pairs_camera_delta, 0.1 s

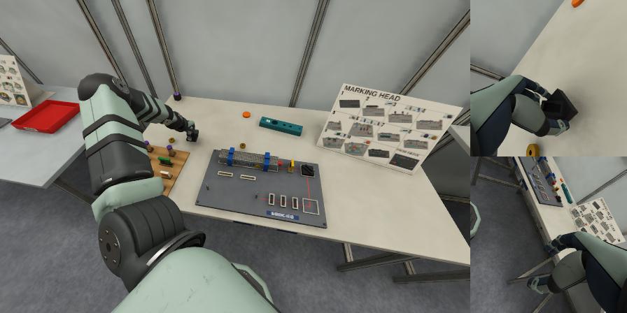R 544 434 256, 0 62 79, -26 -76 60, 51, tips 12 8 104, 20 71 105, 5 71 105, -8 34 56. L -216 -106 856, 0 62 78, -12 78 -62, 29, tips 13 -9 104, 13 -65 105, 6 -38 53, -8 -35 48. Base. Head 40 52. Camera 654, 0 -62 -79

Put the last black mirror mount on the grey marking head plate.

R: position x=+0 y=+0 z=+0 grip=+1 thumb thumb_x=+0 thumb_y=-1 thumb_z=+0 index index_x=+0 index_y=+0 index_z=+0 middle middle_x=+0 middle_y=+0 middle_z=+0 ring ring_x=+0 ring_y=+0 ring_z=+0 | L: position x=+1 y=-4 z=-6 grip=-15 thumb thumb_x=+1 thumb_y=-16 thumb_z=-2 index index_x=+1 index_y=+15 index_z=-2 middle middle_x=+0 middle_y=+0 middle_z=+0 ring ring_x=+0 ring_y=-1 ring_z=-1 | base forward=+0 left=+0 turn_left=+0.0
